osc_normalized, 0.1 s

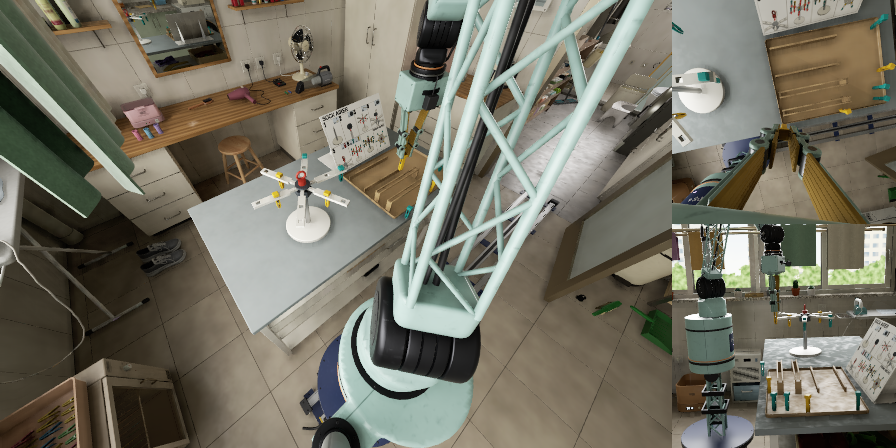R 426 -460 1178, 1 -3 -100, -33 -94 2, 19. Base. Camera 38 163 1643, 48 -38 -79, -62 -78 0

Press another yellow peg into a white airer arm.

[0.036, 0.168, 0.041, 0.001, -0.002, -0.032, 1.00, 0.000, 0.000, 0.000]
